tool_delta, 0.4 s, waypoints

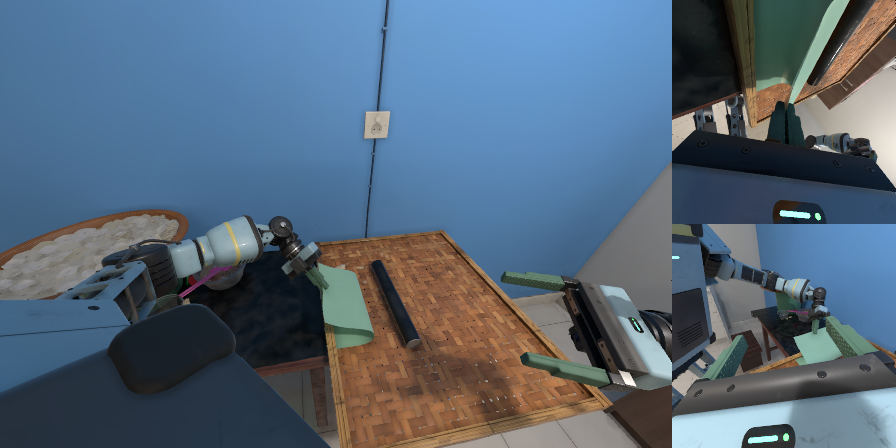R 263 282 194, -95 7 30, 28 -20 94, 110. L -37 512 444, 64 64 -42, 74 -66 13, 2. Camera 654, 0 55 83, 100 0 0

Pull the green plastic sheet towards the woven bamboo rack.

R500500500 L514423523485500510498
